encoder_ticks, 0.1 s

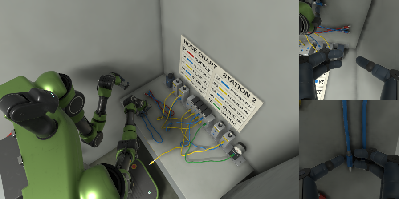R joints -60 33 51 -38 -69 -106, 434 272 7, 0 0 -100, -100 7 0, 17, tips 0 -18 130, 12 17 131, -12 15 129. L joints 31 -11 144 -19 -85 -115, 418 419 248, 57 0 -82, 0 100 0, 24, tips 0 21 130, 12 -20 131, -12 -20 131. Torso joints 678. Base. Camera 212 -380 1277, 22 48 -85, 83 -54 -10
1362,2420,2630,1614,1263,841,17,0,-18,130,12,17,131,-12,15,129,2403,1928,3685,1832,1081,740,24,0,21,130,12,-20,131,-12,-20,131,678,0,0,2048

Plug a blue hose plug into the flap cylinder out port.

1362,2424,2609,1609,1275,852,19,0,-19,130,12,17,131,-12,18,131,2403,1930,3682,1833,1080,740,25,0,22,130,12,-21,131,-12,-20,131,678,0,0,2048
